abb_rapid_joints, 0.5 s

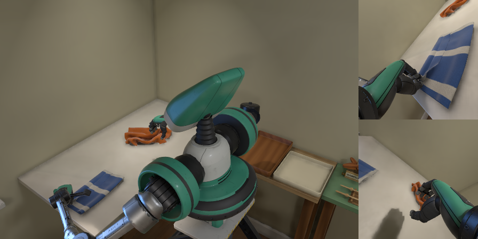R joints 32 74 -32 134 36 -67 57, 475 -246 182, 22 0 -98, 98 0 22, 47, tips 15 16 125, 21 78 126, 4 78 125, -13 78 121, -28 80 109. L joints 40 51 -46 86 74 -35 -20, 588 229 26, 20 -14 -97, -80 55 -24, 0, tips 16 -43 123, 21 -59 128, 4 -54 126, -13 -47 122, -27 -49 109. Torso joints 274. Base. Camera -427 751 1072, 52 -68 -51, -80 -61 0
T_ROB_R: MoveAbsJ [32.0,73.5,-32.0,133.8,36.4,-66.7,56.8], vmax, fine, tool0;
T_ROB_R: g_MoveTo 47.5;
T_ROB_R: Set_thumb [15.1,15.5,124.6];
T_ROB_R: Set_index [21.0,78.1,125.6];
T_ROB_R: Set_middle [4.0,77.9,125.1];
T_ROB_R: Set_ring [-12.7,78.1,121.4];
T_ROB_R: Set_little [-27.8,79.7,109.5];
T_ROB_L: MoveAbsJ [39.6,50.7,-45.7,86.1,73.9,-34.7,-19.7], vmax, fine, tool0;
T_ROB_L: g_MoveTo 0.0;
T_ROB_L: Set_thumb [15.7,-43.4,123.3];
T_ROB_L: Set_index [21.4,-58.7,127.7];
T_ROB_L: Set_middle [3.6,-54.0,126.2];
T_ROB_L: Set_ring [-12.8,-47.1,121.8];
T_ROB_L: Set_little [-27.2,-49.1,109.4];
Set_torso [273.6];
Set_base [0.0,0.0,0.0];

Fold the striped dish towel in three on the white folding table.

T_ROB_R: g_MoveTo 47.4;
T_ROB_R: Set_thumb [15.1,14.8,123.8];
T_ROB_R: Set_index [20.8,78.5,125.3];
T_ROB_R: Set_middle [4.0,77.2,125.0];
T_ROB_R: Set_ring [-12.9,77.9,121.3];
T_ROB_R: Set_little [-27.7,79.9,109.5];
T_ROB_L: MoveAbsJ [42.2,49.1,-45.9,89.1,55.8,-42.3,4.2], vmax, fine, tool0;
T_ROB_L: Set_thumb [15.4,-46.9,122.0];
T_ROB_L: Set_index [21.6,-61.7,127.8];
T_ROB_L: Set_middle [4.3,-50.5,123.5];
T_ROB_L: Set_little [-27.1,-49.1,109.4];
Set_base [0.0,-0.1,0.0];
